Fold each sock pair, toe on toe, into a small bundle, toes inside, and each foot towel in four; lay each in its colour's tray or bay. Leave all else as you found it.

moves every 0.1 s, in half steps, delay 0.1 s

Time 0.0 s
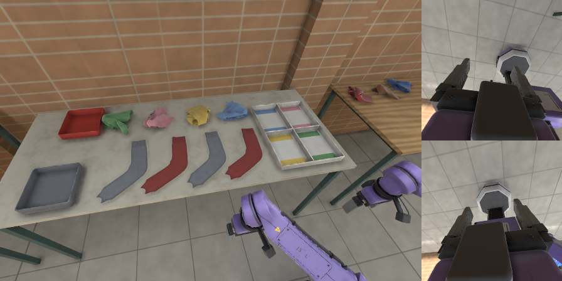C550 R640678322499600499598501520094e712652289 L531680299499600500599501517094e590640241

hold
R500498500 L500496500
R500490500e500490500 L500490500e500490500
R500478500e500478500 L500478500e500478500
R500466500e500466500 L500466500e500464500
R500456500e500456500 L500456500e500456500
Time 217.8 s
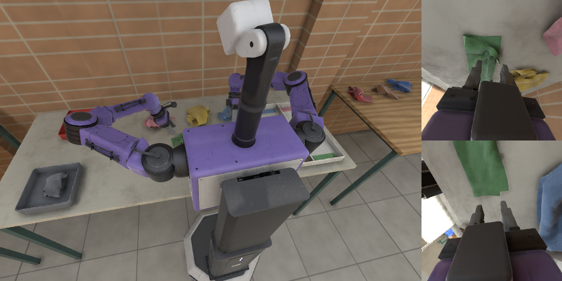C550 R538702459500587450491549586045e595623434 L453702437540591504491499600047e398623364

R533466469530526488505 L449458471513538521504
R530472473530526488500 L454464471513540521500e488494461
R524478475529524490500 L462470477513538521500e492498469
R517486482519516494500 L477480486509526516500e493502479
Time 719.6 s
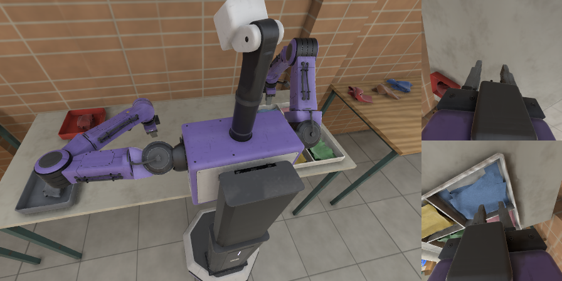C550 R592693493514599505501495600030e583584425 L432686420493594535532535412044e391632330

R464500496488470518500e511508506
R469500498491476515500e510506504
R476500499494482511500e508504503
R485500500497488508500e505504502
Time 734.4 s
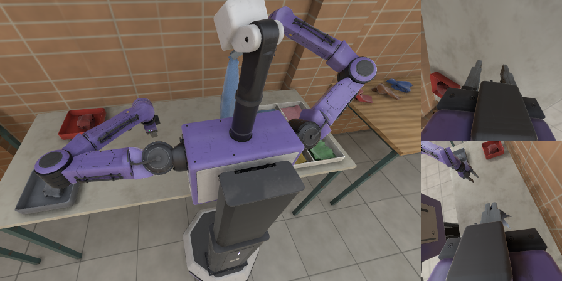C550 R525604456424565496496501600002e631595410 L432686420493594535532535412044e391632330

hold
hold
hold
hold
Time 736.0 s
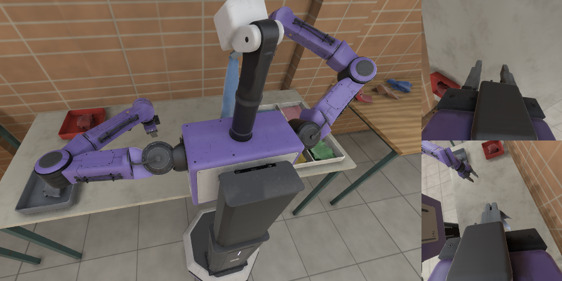C550 R525604456424565496496501600002e631595410 L432686420493594535532535412044e391632330

hold
hold
hold
hold
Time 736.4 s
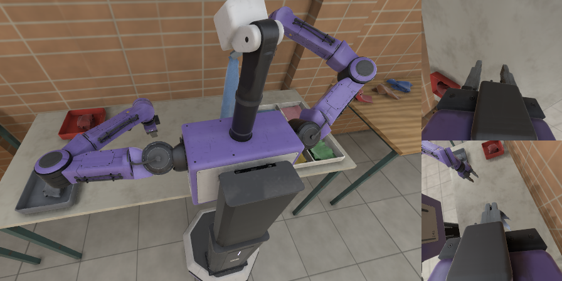C550 R525604456424565496496501600002e631595410 L432686420493594535532535412044e391632330

hold
hold
hold
hold
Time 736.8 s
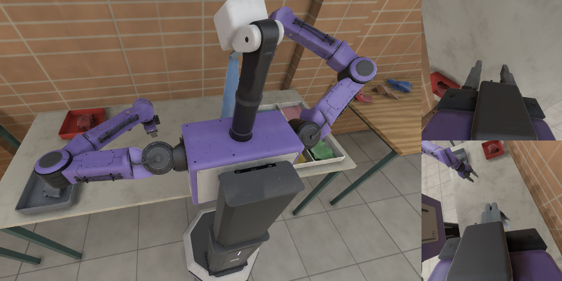C550 R525604456424565496496501600002e631595410 L432686420493594535532535412044e391632330

hold
hold
hold
hold
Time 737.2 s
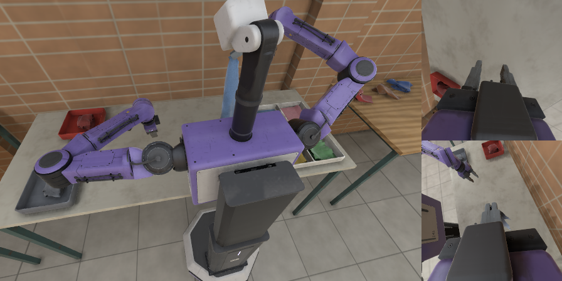C550 R525604456424565496496501600002e631595410 L432686420493594535532535412044e391632330

hold
hold
hold
hold
hold
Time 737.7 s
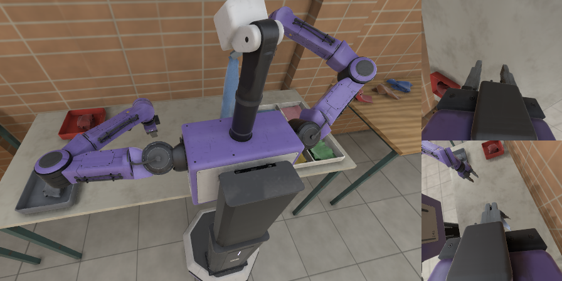C550 R525604456424565496496501600002e631595410 L432686420493594535532535412044e391632330

R498500496502494499500 L502498506496490495500
R497502493502488499500 L503494512491480489504
R495502489502484499500 L504492520487472484500
R495504487499482498500 L504490524486472482500
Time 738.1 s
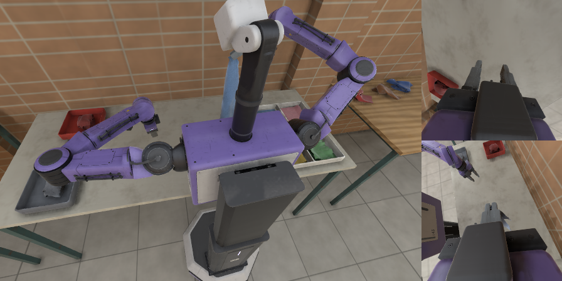C550 R525604455424565495493500600003e631595410 L432686421494594532537532413046e390630332

R495502487499482498500 L504490526486472482497
R495500487499482498500 L504488526486472482500
R494500485500484500500 L502488527486472482500
R494502485502482499500 L503488529487472484500
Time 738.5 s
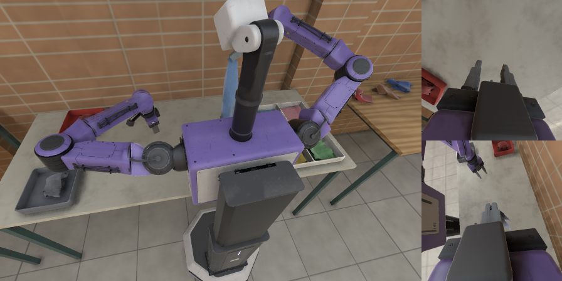C550 R524605453426566487482500598003e629595412 L433684425500597523555520419045e390623340

R495502483501482497500 L504488531487472484500
R494502481501482497500 L505486533487470484500e505480539
R494502481499482498500 L505484533488470481505e507484538
R493502479500482500500 L505484533488470481500
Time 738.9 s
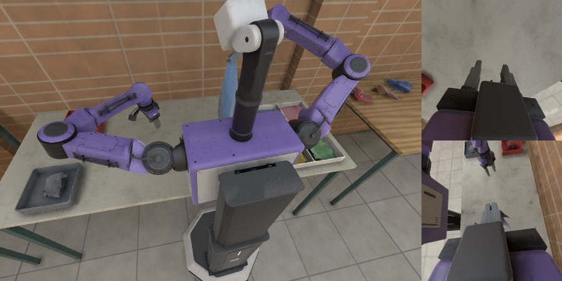C550 R523605450428567479472500596003e627594414 L434682430506599516570507429045e391618348

R496502480502482499500 L505486533488472481500
R496502480502482499500 L505488533486472482500
R494502481501482497500 L507488532486472482500
R494502481499482498500 L507488532486472482500
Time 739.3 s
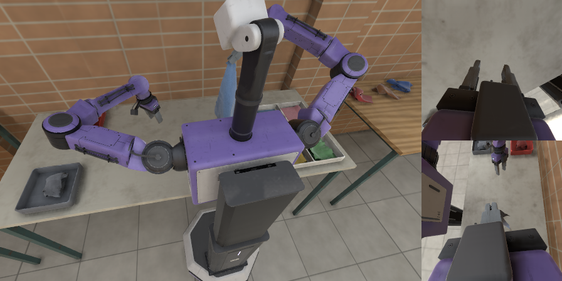C550 R522605446432567472461499592003e625594415 L435680437516598509582491444050e393614356

R494500481499482498500 L508490529486472482500
R494500481499482498500 L506490526487472484503
R492500480502482499500 L508490525487472484500
R492500480502482499500 L510490524489470483496
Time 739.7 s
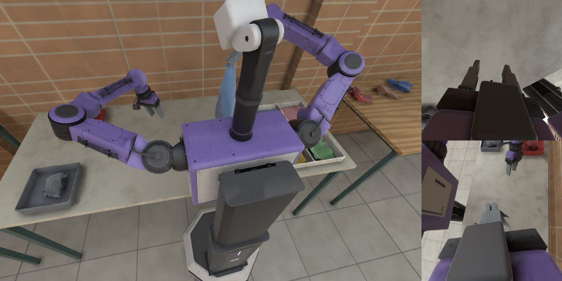C550 R521606444435568465452500588003e623593417 L436678441524597504588480458053e395612360

R492500480502484499500 L513492521488470481500
R492500480501484497500 L513494516488472481500
R492502480499482498500 L515496511486472482500
R494504481499482498500e484504513 L514496507484472483500
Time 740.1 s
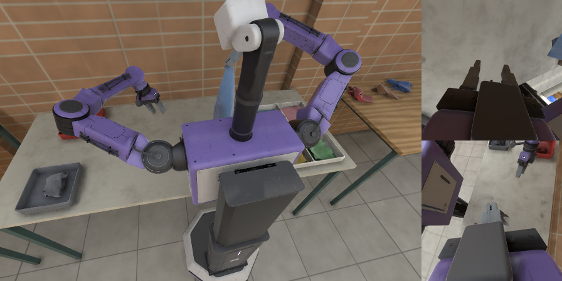C550 R519606440440569459444499583003e621592418 L438677445534594502591467476049e396611364

R495504483500482500500 L518498506479474487500
R496502484502482499500 L521500504472476490500
R496500484502482499500 L525502503468480491500
R495500487501482497500 L528502504467480492500
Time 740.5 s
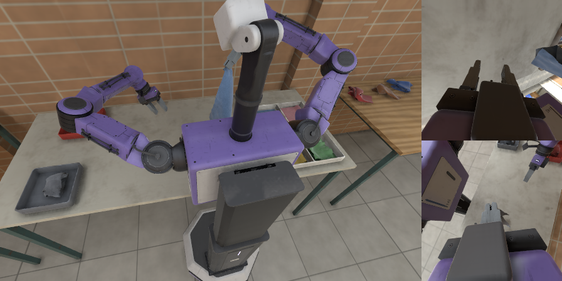C550 R518606437445569453435500576003e618593420 L441676446542591497591458496049e398611367

R495502487499482498500 L529502503465480493500
R495502487499482498500 L532502504464480491500e526500548
R495502489502482499500 L535502507464480491500e526506548
R499500492502484499500 L538502508466480490500
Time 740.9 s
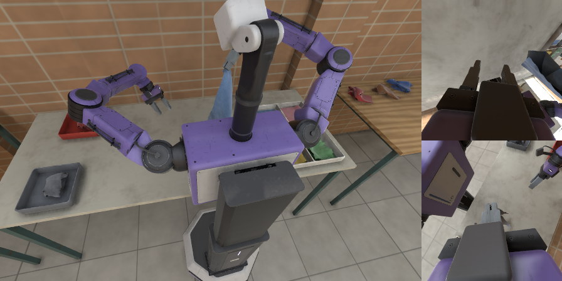C550 R517607434452570447426500567003e614592422 L446677447549585482587454519049e404609378

R499500492501482497500 L540502507467480492500
R500500494499482498500 L541502505465480493500
R500500494499482498500 L543504504465480493500
R498502496502484499500 L545504503465480493500
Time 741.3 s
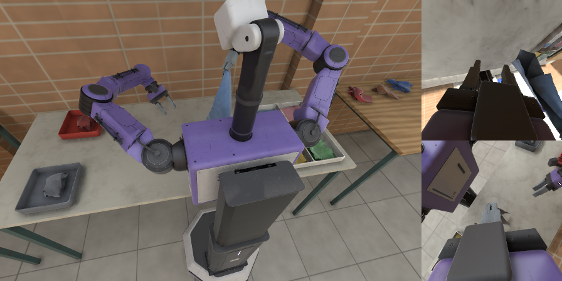C550 R517607433458571444420500560003e611591423 L453677448555579472582456536049e408610384

R499500498502488499500 L545506505466480490500
L545506505466480490500
L544506506466480490500
L541504505465480493500
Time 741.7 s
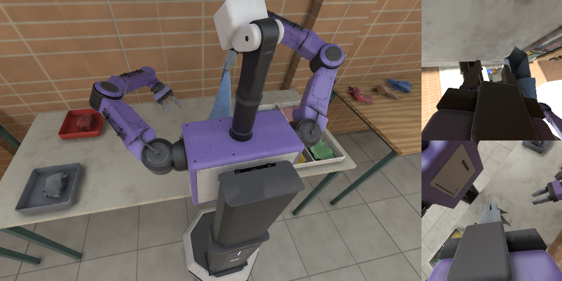C550 R516607433463571441416500554003e608591424 L461678448564567462573463557049e414613392

L539504506465480493500
L539504506465480493500
L539504506466480490500
L536502504466480490500
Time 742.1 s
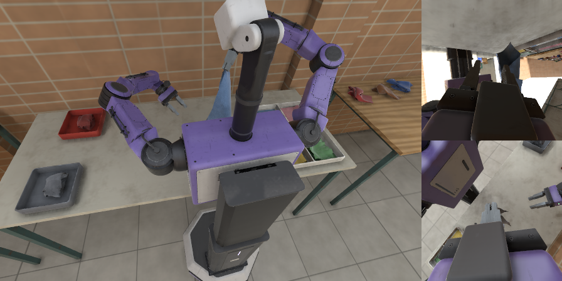C550 R517607433463571441416500554003e608591424 L469678449571556457564474572049e418617396

L532502504466480490500
L528504504465480493500
L522502502465480493500
L520502501467480492500
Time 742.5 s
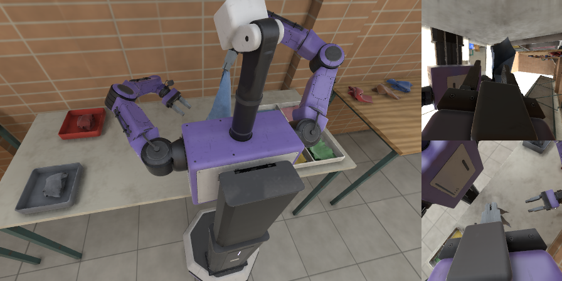C550 R517607433463571441416500554003e608591424 L474679450579543456553488584049e420621399

L513500501478486494500
L506500500
L502498499497498499500
hold
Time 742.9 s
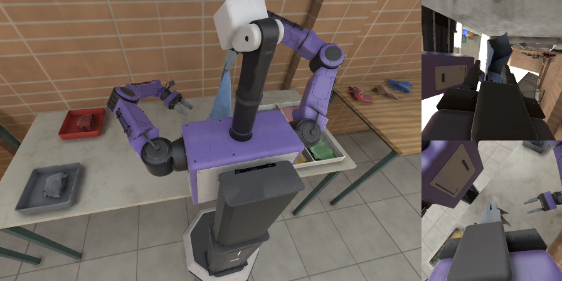C550 R516607433463571441416500554003e608591424 L476679450583535457547497588049e420623399

hold
hold
hold
hold
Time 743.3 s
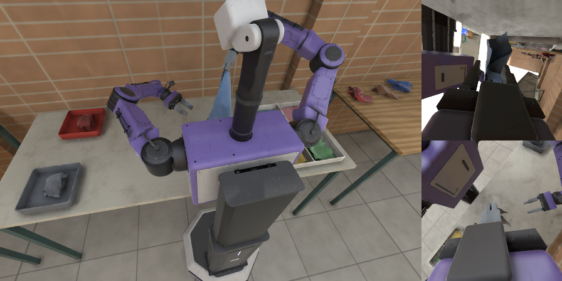C550 R517607433463571441416500554003e608591424 L476679450584534457547497588049e420623399

hold
L500500500
hold
L508502494500500500503
L524504486e494498496
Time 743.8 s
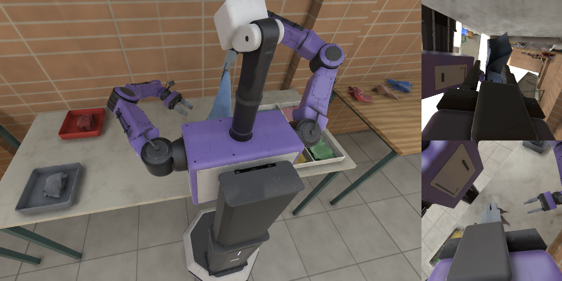C550 R517607433463571441416500554003e608591424 L477679450584534457547497588052e420623399

L543508474500500500494e491494493
L557510466
L560512462
L558514463
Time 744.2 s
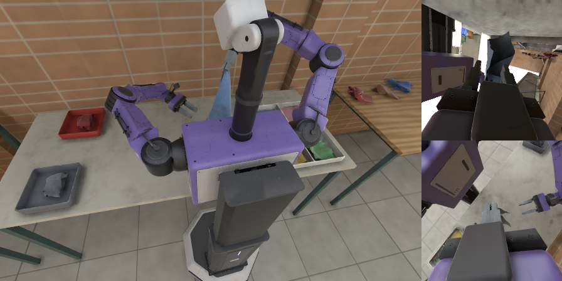C550 R516607433463571441416501554003e608591424 L484680446584534457547497588046e419622398

L553516465500500500496
L547518472
L543518474
L540518477
